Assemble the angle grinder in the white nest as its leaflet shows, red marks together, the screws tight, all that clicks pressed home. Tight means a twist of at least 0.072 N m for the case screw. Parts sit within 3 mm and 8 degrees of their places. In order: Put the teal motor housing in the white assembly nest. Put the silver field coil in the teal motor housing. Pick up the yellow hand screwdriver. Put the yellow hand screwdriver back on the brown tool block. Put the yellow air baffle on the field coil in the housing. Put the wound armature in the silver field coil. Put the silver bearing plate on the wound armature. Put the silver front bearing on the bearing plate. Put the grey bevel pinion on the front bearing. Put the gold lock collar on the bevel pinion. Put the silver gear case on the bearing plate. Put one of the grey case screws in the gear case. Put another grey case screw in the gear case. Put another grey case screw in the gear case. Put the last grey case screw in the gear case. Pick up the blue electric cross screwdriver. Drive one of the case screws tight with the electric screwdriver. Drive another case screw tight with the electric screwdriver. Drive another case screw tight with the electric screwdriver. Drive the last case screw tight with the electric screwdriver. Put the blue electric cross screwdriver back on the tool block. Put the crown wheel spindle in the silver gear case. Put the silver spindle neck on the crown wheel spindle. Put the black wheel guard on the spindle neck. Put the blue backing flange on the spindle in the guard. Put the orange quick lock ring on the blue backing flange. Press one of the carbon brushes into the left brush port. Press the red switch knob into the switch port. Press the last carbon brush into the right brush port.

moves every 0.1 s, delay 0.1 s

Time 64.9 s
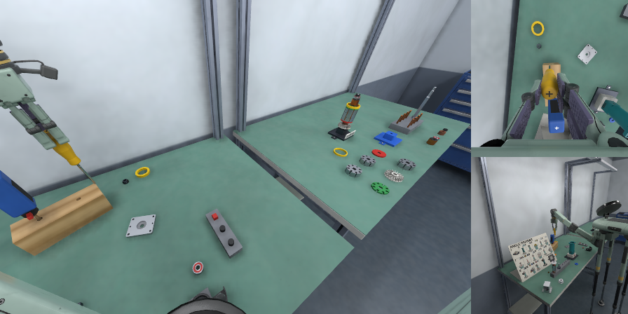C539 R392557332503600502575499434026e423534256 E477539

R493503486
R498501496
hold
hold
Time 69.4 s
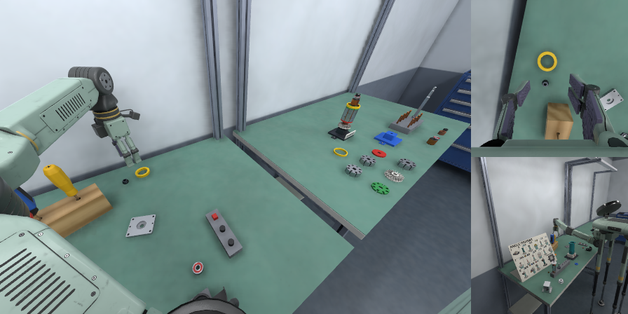C539 R409598365498600498582500443070e421548276 E477539

R506524513502501498500
R503513507
hold
R500499500501500500500
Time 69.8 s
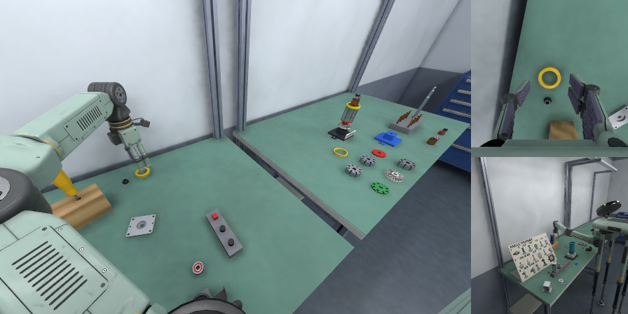C539 R411606371500600499581500441070e421554281 E477539

hold
R500502500
R499511499
R498521497501500499500
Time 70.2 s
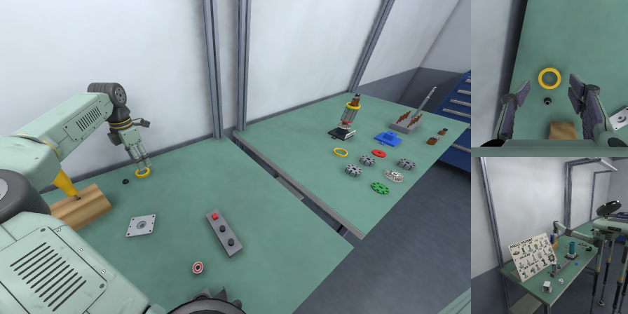C539 R411608370500600500581500441070e420555281 E477539

R498523497
R499520499
R500511500
hold
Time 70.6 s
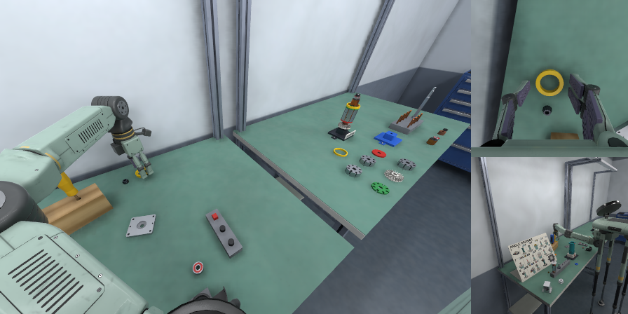C539 R410616370500600501581500441070e418558279 E477539

R500500500
hold
R500500500500500500460
R500500500500500500460
R500500500500500500460
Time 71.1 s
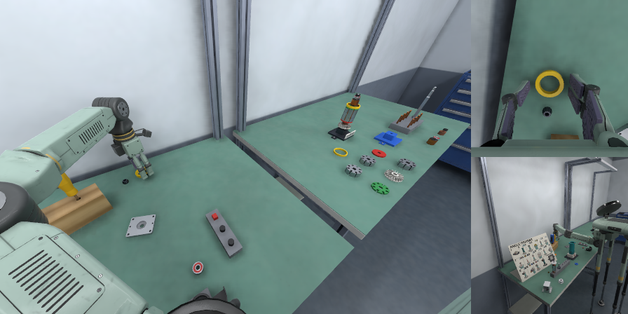C539 R410616370500600501581500441066e418559279 E477539

R500500500500500500460
R500500500500500500460
R500500500500500500460
R500500500500500500490
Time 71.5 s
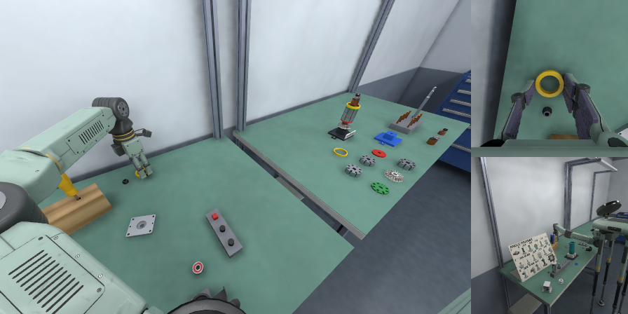C539 R410616370500600501581500441051e418559279 E477539

R500500500500500500490
R500500500500500500490
hold
R500499500
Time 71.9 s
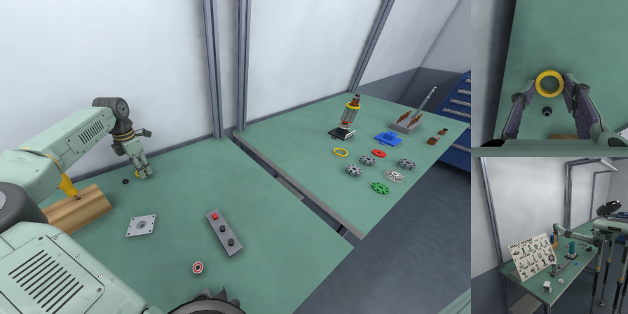C539 R410616370500600501581500441050e418559279 E477539

R501491500
R502482499499500500500
R506478497
R509476495498501501500
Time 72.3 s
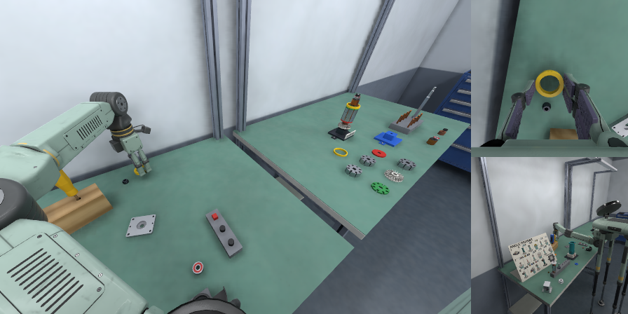C539 R411611369501600500581500441050e419557279 E477539

R513472493
R517469492
R517470493501501500500
R515475494501502499500
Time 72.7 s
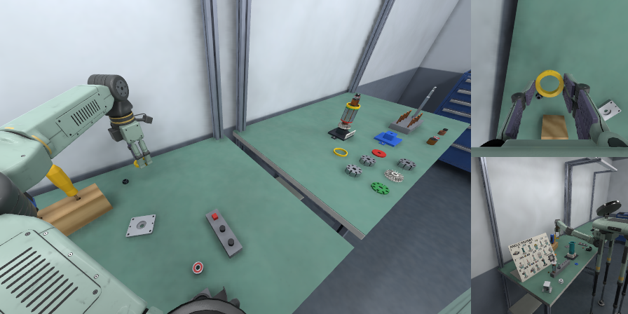C539 R417599367499600499580500440050e421550278 E477539

R509486496500502499500
hold
hold
R500500500
